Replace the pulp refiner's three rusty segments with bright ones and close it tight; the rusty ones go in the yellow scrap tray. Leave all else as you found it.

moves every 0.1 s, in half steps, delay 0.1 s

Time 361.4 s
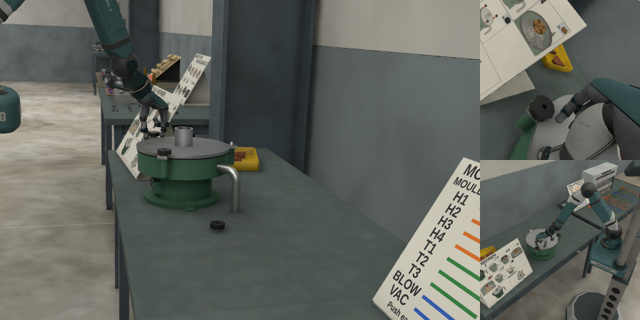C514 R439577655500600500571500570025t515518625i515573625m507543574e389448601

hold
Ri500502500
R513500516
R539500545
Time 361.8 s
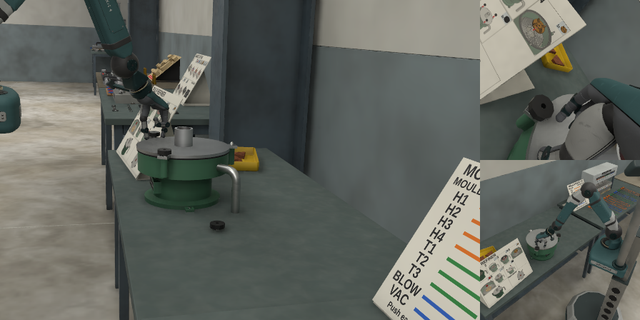C514 R439577655500600500571500570026t515518625i515576625m507543574e389448601

R532500560500496500500
R494500556500492500500
R459498548502488499500
R447496545502486499500t503500500
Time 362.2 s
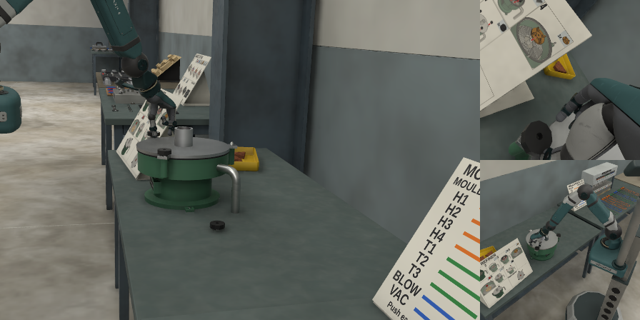C514 R442577665500600499568501573029t508516624i515576625m507543574e391452605

R443498525502488499500t511505500
R442500484t511511500
R463502450500502500500
R504498445501510502500t500502500
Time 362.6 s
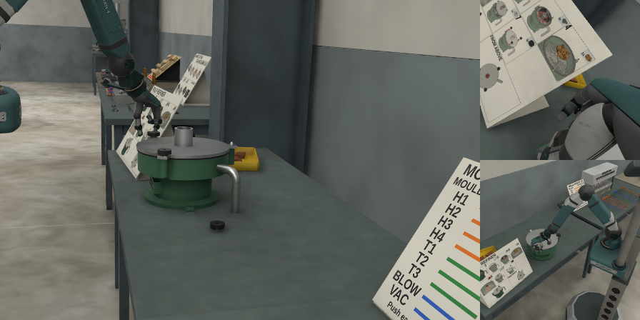C514 R430577666501600500563500577027t517518624i515576625m507543574e386450606

R536498454501514502500t498499500
R549502449498516501500i498494499
R555502466498512501500i498488499
R559500513i499488499
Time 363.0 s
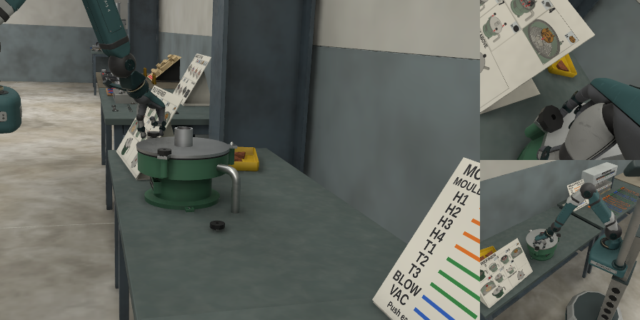C514 R437577657500600500570500572029t516518624i515581625m507543574e388448602

R540502553500498500500i500496500
R499502558500492500500i500501500
R463498549500488500500i500502501
R450496548502486499500
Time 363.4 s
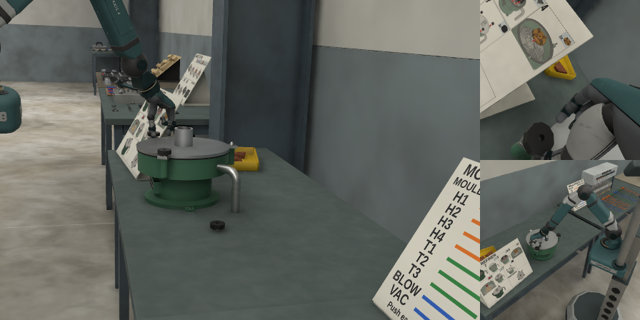C514 R441577666499600500568501573031t508513624i515574625m507543574e391452605

R446498528502488499500t510508501
R443498481t509513500
R464498441500502500500t503507500
R505498440500508500500t499501500
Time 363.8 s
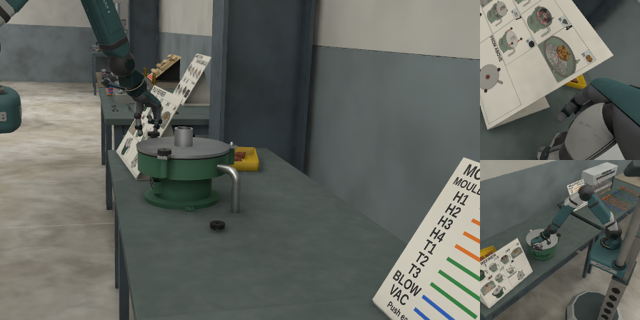C514 R430577667500600500563500577026t517519624i515575626m507543574e386450607

R538502455500514500500
R552506452499516503500t498498500
R557504465499514503500i498490499
R561504513i499488499
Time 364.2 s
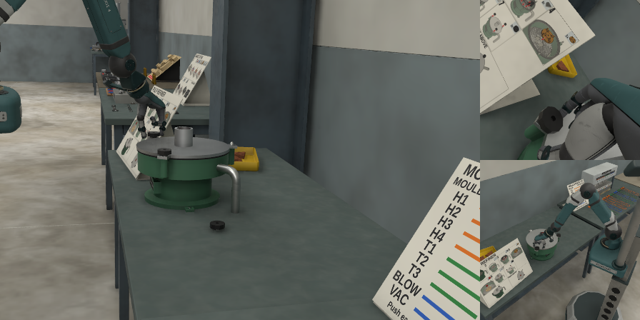C514 R437577657500600500570500572028t515518624i515580626m507543574e388448602

R540502553500498500500i500497500
R497500557500490500500i500501500
R460494546500486500500
R447494545502486499500t506503500
